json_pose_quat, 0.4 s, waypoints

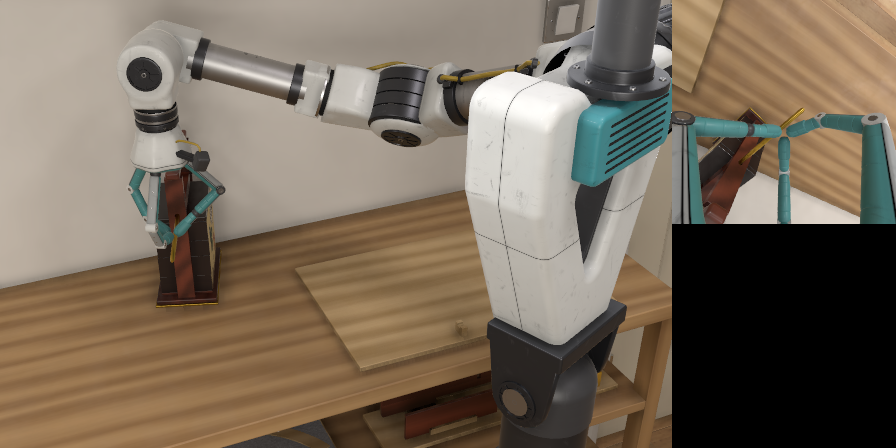R 613 68 164, 1 -1 -100, 39 92 0, 7, tips 0 -10 167, 9 5 167, -8 5 167. Base. Camera -393 725 878, 61 -61 -50, -71 -70 -1
{"arm": {"position": [0.613, 0.068, 0.164], "rotation": [0.004, 0.199, 0.980, -0.003], "gripper": 0.007, "thumb": [0.000, -0.010, 0.167], "index": [0.009, 0.005, 0.167], "middle": [-0.008, 0.005, 0.167]}, "base": [0.000, 0.000, 0.000]}

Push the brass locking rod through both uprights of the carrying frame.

{"arm": {"position": [0.580, 0.096, 0.164], "rotation": [-0.004, 0.095, 0.995, -0.002], "gripper": 0.000, "thumb": [0.000, -0.003, 0.168], "index": [0.003, 0.002, 0.167], "middle": [-0.002, 0.002, 0.168]}}
